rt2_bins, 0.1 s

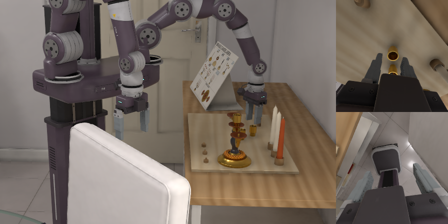R 327 -122 196, 0 0 -100, 0 -100 0, 94. L 341 533 85, 0 0 -100, 96 -28 0, 44. Base. Camera 1423 -1092 751, -66 68 -32, 71 70 2

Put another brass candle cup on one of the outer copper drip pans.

0 128 128 128 128 128 128 0 128 127 126 128 128 129 135 128 128 128
